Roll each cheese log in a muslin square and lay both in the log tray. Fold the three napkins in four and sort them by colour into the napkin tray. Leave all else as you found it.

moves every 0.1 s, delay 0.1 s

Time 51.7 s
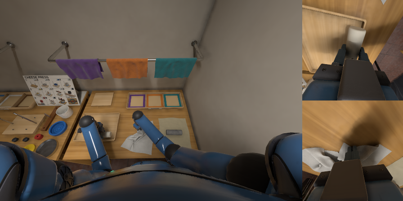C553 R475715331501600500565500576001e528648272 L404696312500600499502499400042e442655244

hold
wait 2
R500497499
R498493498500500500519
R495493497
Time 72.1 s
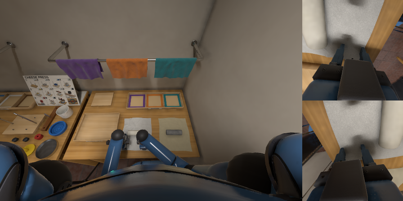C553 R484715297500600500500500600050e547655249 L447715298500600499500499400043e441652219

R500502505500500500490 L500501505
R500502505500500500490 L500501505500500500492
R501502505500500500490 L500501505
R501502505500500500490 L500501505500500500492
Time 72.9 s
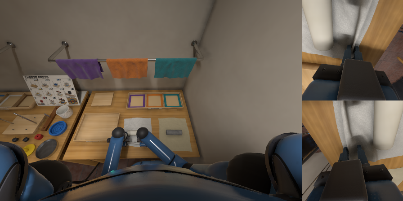C553 R484715301501600500500500600030e545655250 L447715302500600499500499400011e441653223

R501502505500500500490 L500501504
R501502504500500500490 L500501504500500500497
R500502503500500500490
R500502502500500500490
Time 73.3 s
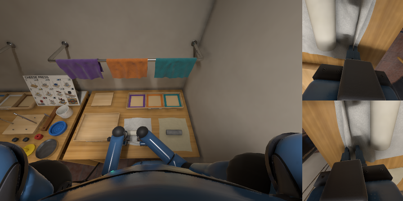C553 R484715303500600500500500600018e544655251 L447715304500600499500499400002e442653224

R501502501500500500495
R501502500500500500495 L500501501
R501502500500500500495
hold
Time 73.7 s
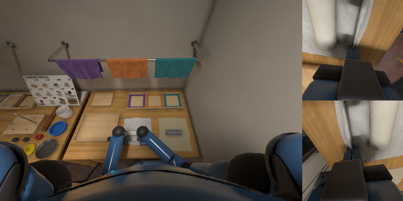C553 R484715303500600500500500600002e544655251 L448715304500600499500499400002e442653224

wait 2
R501501501 L499499501
R501499502 L499497502
R500495503 L500494502
R500490503 L501490503
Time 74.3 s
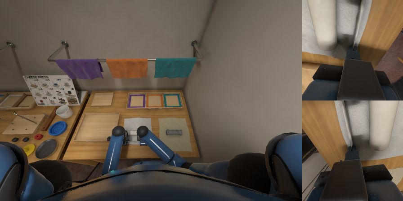C553 R484714303500600500500500600002e544655251 L447714304500600499500499400002e442653224

R500487504 L501487505
R500485507 L500485507
R500484509 L499485508
R500485510 L499485509499500500500
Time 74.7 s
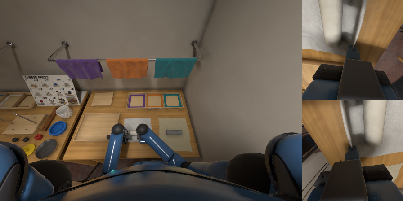C553 R484708306500600500500500600002e543654253 L447708306500600499500499400002e442654227

R500486511499500500500 L500486512498500500500
R500488512498500499500 L500488514498500500500
R500491515498500499500 L500491515498500500500
R500493517498500500500 L500493516497500500500
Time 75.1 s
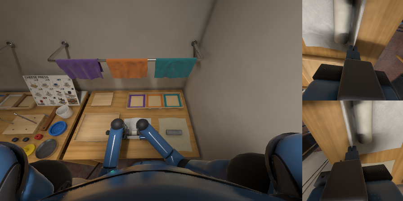C553 R484703311500600498500502600002e539654257 L447702312500600497500497400002e443655235

R500495517497500500500 L500496517497500500500
R500498517497500500500 L501498517497500500500
R500499518497500500500 L501499517497500500500
R500500518497500500500 L500499518497500500500
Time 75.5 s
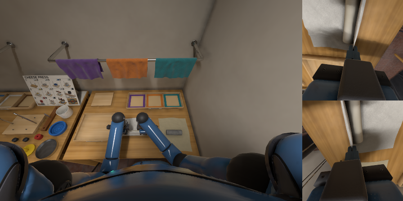C553 R484701318500600494500506600002e535652263 L448701319500600492500492400002e443655246

R500500517497500500500 L500500518497500500500
R500500517496500500500 L500500517497500500500
R500500517496500500500 L500500517496500500500
R500500517496500500500 L499500518495500500500
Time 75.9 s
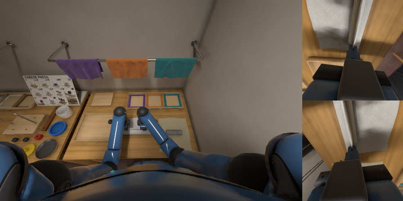C553 R484701326500599488500512599002e532649271 L448701327500599487500487401002e444654256

R500501517495500500500 L499501517495500500500
R500501517495500500500 L500502517495500500500
R500503516495500500500 L500503516495500500500
R500504515495500500500 L500504514495500500500
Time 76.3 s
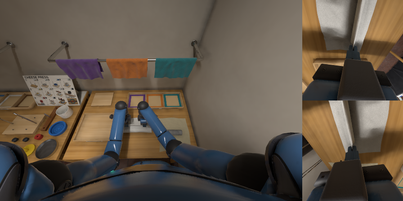C553 R484702334500598480499520598002e528645280 L447702334500598479500479402002e444651268

R500505511495500500500 L500505511495500500500
R500506508496500500500 L500506508496500500500
R500505505498500500500 L500505505498500500500
R500503503499500500500 L500503503499500500500
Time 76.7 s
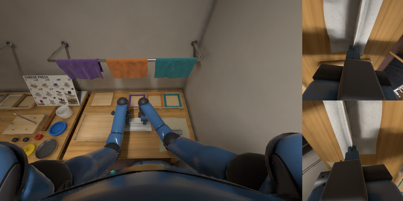C553 R484704338500596474499526596002e526642286 L447704339500596473500473404002e444649274

hold
hold
hold
hold
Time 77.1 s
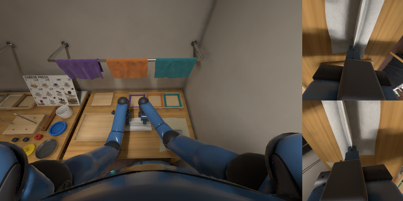C553 R484705339500596473499527596002e525641287 L447705340500596472500472404002e444649276

R500502502500500500507 L500502503500500500514
R500505505500500500518 L500504506500500500518
R500505508 L500505508
R500503509500500500522 L500504508500500500514
R500499509 L500500508
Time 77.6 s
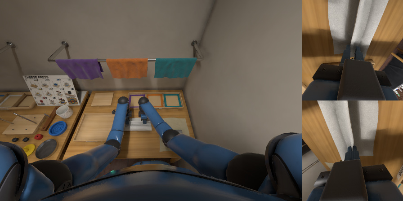C553 R484707341500596473499527596017e524639290 L447707342500596472500472404024e444647279

R500496507 L500496507
R500494505 L500494504
R500493503 L500493502
R500493501501500500500 L500493501501500500500
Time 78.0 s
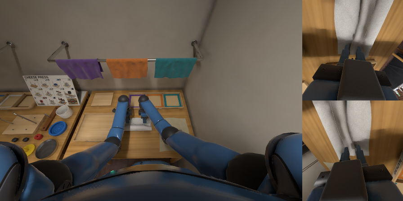C553 R484705344500596473499527596024e524637292 L447705345500596472500472404024e445646281

R500492500503500500504 L500492501503500500500
R500489501506500500500 L500488501506500500500
R502485501509500500500 L501484501509500500503
R510486496510500500500 L502486499509500500500
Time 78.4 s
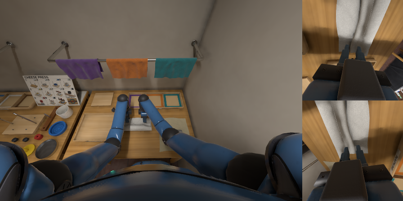C553 R484701345500598479499521598028e526640287 L447701345500598478500478402024e444648277

R519489490510500500503 L503489497509500500500
R529493484508500500500 L505493494507500500496
R537496480505500500500 L506496491504500500500
R540498478503500500500 L507498490503500500500
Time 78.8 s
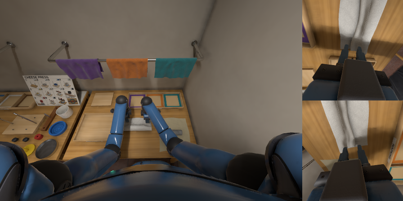C553 R494696340500600493499507600031e535649274 L449696344500600490500490400027e445651270

R539500477503500500504 L507498490503500500504
R538501476504500499500 L506499490502500500500
R538501475503500499503 L506499491502500500500
R537501474502500500500 L507500490502500500500
